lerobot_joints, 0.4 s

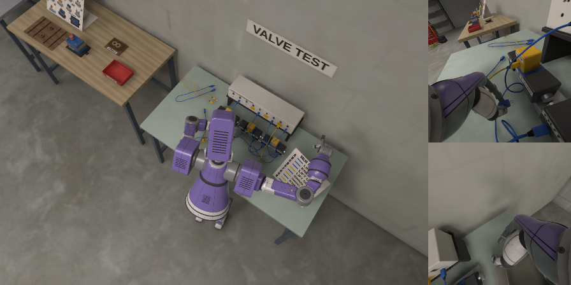R joints 62 101 -40 95 96 -66 78, 421 -522 325, 30 54 -79, 38 -82 -42, 14, tips 15 27 124, 15 68 125, 7 43 74, -10 40 66. L joints 76 20 -88 101 37 -110 165, 450 54 64, 26 -18 -95, -17 -97 14, 0, tips 19 -37 124, 21 -60 126, 7 -44 63, -10 -43 56. Torso joints 494. Base. Camera -582 -171 2198, 39 12 -91, 35 -94 2
{"right_j1.pos": 61.5, "right_j2.pos": 101.5, "right_j3.pos": -40.3, "right_j4.pos": 94.7, "right_j5.pos": 96.3, "right_j6.pos": -65.6, "right_j7.pos": 78.3, "right_grip.pos": 14, "right_thumb_x.pos": 15.2, "right_thumb_y.pos": 26.8, "right_thumb_z.pos": 123.8, "right_index_x.pos": 15.2, "right_index_y.pos": 68.0, "right_index_z.pos": 125.1, "right_middle_x.pos": 6.6, "right_middle_y.pos": 43.3, "right_middle_z.pos": 73.5, "right_ring_x.pos": -9.9, "right_ring_y.pos": 39.7, "right_ring_z.pos": 66.1, "left_j1.pos": 76.4, "left_j2.pos": 19.5, "left_j3.pos": -88.3, "left_j4.pos": 100.6, "left_j5.pos": 36.7, "left_j6.pos": -110.1, "left_j7.pos": 164.6, "left_grip.pos": 0, "left_thumb_x.pos": 18.5, "left_thumb_y.pos": -37.1, "left_thumb_z.pos": 124.0, "left_index_x.pos": 20.7, "left_index_y.pos": -59.9, "left_index_z.pos": 125.7, "left_middle_x.pos": 6.9, "left_middle_y.pos": -44.5, "left_middle_z.pos": 63.3, "left_ring_x.pos": -10.0, "left_ring_y.pos": -42.7, "left_ring_z.pos": 55.7, "t1.pos": 494.0, "forward.pos": 0.0, "left.pos": 0.0, "turn_left.pos": 0.0}

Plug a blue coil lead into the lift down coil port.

{"right_j1.pos": 61.5, "right_j2.pos": 101.5, "right_j3.pos": -40.4, "right_j4.pos": 94.7, "right_j5.pos": 96.3, "right_j6.pos": -65.6, "right_j7.pos": 78.3, "right_grip.pos": 14, "right_thumb_x.pos": 15.4, "right_thumb_y.pos": 26.7, "right_thumb_z.pos": 123.8, "right_index_x.pos": 15.1, "right_index_y.pos": 67.6, "right_index_z.pos": 125.0, "right_middle_x.pos": 6.6, "right_middle_y.pos": 43.4, "right_middle_z.pos": 73.7, "right_ring_x.pos": -9.9, "right_ring_y.pos": 39.8, "right_ring_z.pos": 65.4, "left_j1.pos": 77.0, "left_j2.pos": 18.5, "left_j3.pos": -87.6, "left_j4.pos": 95.1, "left_j5.pos": 35.6, "left_j6.pos": -107.0, "left_j7.pos": 162.3, "left_grip.pos": 0, "left_thumb_x.pos": 23.1, "left_thumb_y.pos": -58.1, "left_thumb_z.pos": 115.6, "left_index_x.pos": 19.7, "left_index_y.pos": -36.2, "left_index_z.pos": 114.9, "left_middle_x.pos": 6.9, "left_middle_y.pos": -44.6, "left_middle_z.pos": 63.3, "left_ring_x.pos": -10.0, "left_ring_y.pos": -42.4, "left_ring_z.pos": 55.6, "t1.pos": 494.0, "forward.pos": -0.1, "left.pos": 0.0, "turn_left.pos": 0.0}
